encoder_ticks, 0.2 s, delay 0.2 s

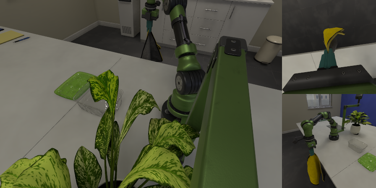R joints 56 48 4 47 -32 96 -172, 336 -470 182, 5 -6 -100, -100 0 -5, 3. Camera 12 426 548, 27 -64 -71, -92 -39 0
2690,2596,2098,2588,1684,3138,87,3

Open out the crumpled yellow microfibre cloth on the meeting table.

2690,2596,2098,2587,1683,3140,85,0
